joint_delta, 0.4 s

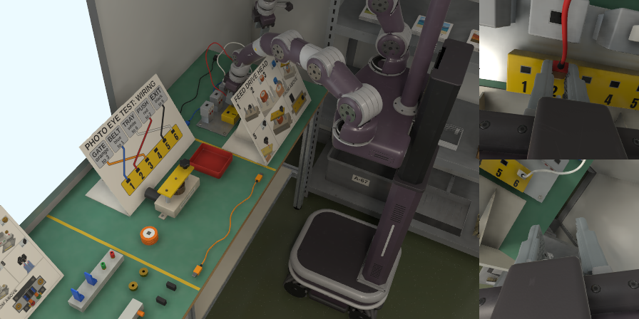R joints -5 24 27 74 -23 44 -27, 562 -209 287, 22 -25 -94, 69 -64 33, 40. L joints -23 68 17 50 -9 34 29, 595 -18 70, 22 0 -98, -2 -100 0, 17. Torso joints 810. Base. Camera -137 1421 1456, 29 -61 -73, -90 -44 1

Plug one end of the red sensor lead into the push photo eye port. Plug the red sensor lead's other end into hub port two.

R501500500500500500499500 L496508498493498502506483 B500500500
